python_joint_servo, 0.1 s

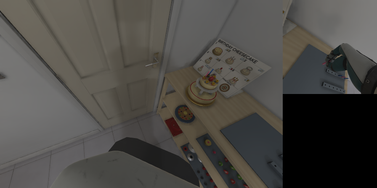R joints 26 48 91 20 -91 44, 483 -572 251, 0 0 -100, 65 -76 0, 0, tips 15 40 124, 24 53 126, 6 53 126, -10 40 64, -21 40 58. Torso joints 462. Base. Camera 60 21 696, 55 22 -80, 37 -93 0
arm.servo_j([0.447, 0.829, 1.593, 0.350, -1.582, 0.766])
arm.gripper.move(0.000)
arm.move_thumb(0.015, 0.040, 0.124)
arm.move_index(0.024, 0.053, 0.126)
arm.move_middle(0.006, 0.053, 0.126)
arm.move_ring(-0.010, 0.040, 0.064)
arm.move_little(-0.021, 0.040, 0.058)
torso.move(0.462)
base.move(0.000, 0.000, 0.000)

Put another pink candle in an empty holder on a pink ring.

arm.servo_j([0.494, 0.797, 1.603, 0.336, -1.616, 0.707])
arm.move_thumb(0.015, 0.042, 0.124)
arm.move_index(0.024, 0.052, 0.126)
arm.move_middle(0.006, 0.052, 0.125)
base.move(0.000, 0.000, -0.001)
